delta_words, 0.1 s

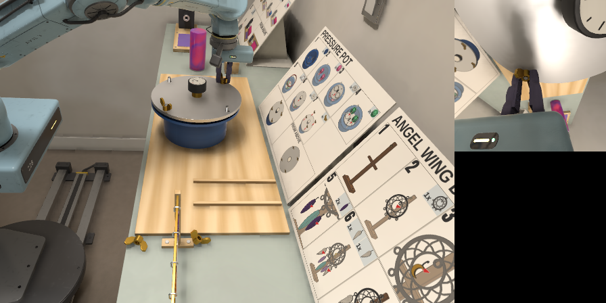R 17 413 869, 0 100 0, -100 0 -5, 14. Base. Camera 549, 5 60 79, 100 -8 0

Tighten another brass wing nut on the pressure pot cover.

R left 1 away 1 cw 9 close 13 B500500500
